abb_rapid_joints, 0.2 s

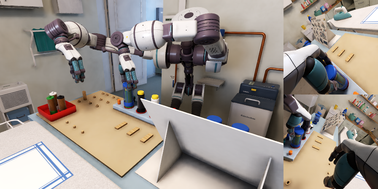R joints -28 118 78 77 126 -77 -47, 791 -435 231, 0 0 -100, 47 88 0, 55, tips 21 21 153, 30 96 155, 6 95 155. L joints 151 -5 -98 89 91 -110 139, 658 -222 164, 0 0 -100, -62 -78 0, 46, tips 23 -24 153, 30 -91 155, 5 -90 154. Torso joints 279. Base. Camera 1444 192 479, -85 -36 -38, -38 92 -2
T_ROB_R: MoveAbsJ [-28.2,117.5,77.8,77.0,126.3,-77.3,-47.4], vmax, fine, tool0;
T_ROB_R: g_MoveTo 54.6;
T_ROB_R: Set_thumb [21.2,20.6,153.1];
T_ROB_R: Set_index [30.3,95.8,154.7];
T_ROB_R: Set_middle [6.0,95.4,154.6];
T_ROB_L: MoveAbsJ [150.7,-4.5,-98.1,88.7,91.0,-110.2,138.7], vmax, fine, tool0;
T_ROB_L: g_MoveTo 46.4;
T_ROB_L: Set_thumb [22.7,-23.8,153.4];
T_ROB_L: Set_index [29.8,-91.3,154.5];
T_ROB_L: Set_middle [5.1,-89.9,154.2];
Set_torso [278.9];
Set_base [0.0,0.0,0.0];

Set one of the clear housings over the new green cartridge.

T_ROB_R: MoveAbsJ [-28.2,117.7,77.8,76.9,126.3,-77.3,-47.4], vmax, fine, tool0;
T_ROB_R: g_MoveTo 54.7;
T_ROB_R: Set_thumb [21.3,19.7,153.1];
T_ROB_R: Set_middle [6.0,94.9,154.6];
T_ROB_L: MoveAbsJ [150.7,-2.7,-98.0,92.4,87.1,-106.7,131.7], vmax, fine, tool0;
T_ROB_L: g_MoveTo 31.9;
T_ROB_L: Set_thumb [22.7,-51.2,147.1];
T_ROB_L: Set_index [29.1,-73.4,150.6];
T_ROB_L: Set_middle [5.9,-79.3,150.6];
Set_base [-0.1,0.1,0.0];
